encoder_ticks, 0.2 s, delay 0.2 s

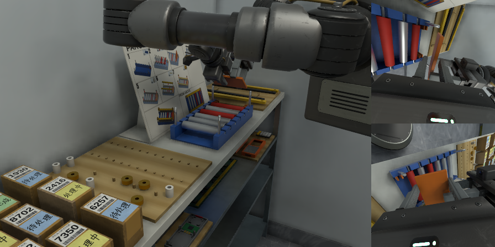R joints 114 26 -126 107 -20 28 -13, 482 -42 966, -19 62 -76, -21 73 64, 71. L joints 95 32 -98 118 -34 -8 9, 503 -5 978, 21 -74 -64, 19 -61 77, 28. Torso joints 679. Camera -162 825 1247, 66 -64 -38, -70 -72 0
3341,2339,614,3265,1820,2372,1895,71,3131,2413,928,3392,1666,1957,2154,28,679

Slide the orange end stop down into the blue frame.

3341,2340,614,3265,1820,2372,1895,61,3132,2407,928,3391,1662,1952,2154,0,679
